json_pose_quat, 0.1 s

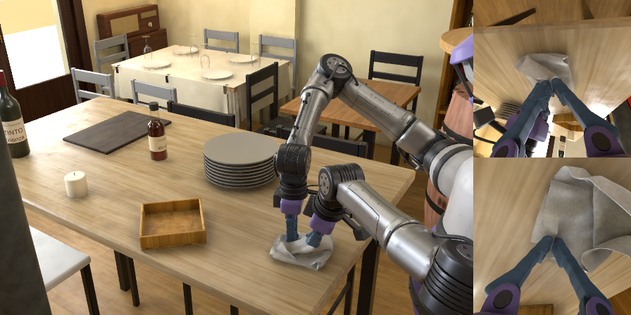R 442 -198 15, 0 0 -100, 42 91 0, 2. L 421 -98 73, 7 -42 -91, 57 76 -31, 1. Camera 738 739 711, -16 -88 -44, -98 19 -3
{"right": {"position": [0.442, -0.198, 0.015], "rotation": [0.001, -0.215, -0.977, 0.002], "gripper": 0.002}, "left": {"position": [0.421, -0.098, 0.073], "rotation": [0.097, 0.284, 0.934, -0.194], "gripper": 0.001}}

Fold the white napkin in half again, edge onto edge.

{"right": {"position": [0.443, -0.200, 0.017], "rotation": [0.002, -0.216, -0.976, 0.001]}, "left": {"position": [0.421, -0.099, 0.073], "gripper": 0.003}}
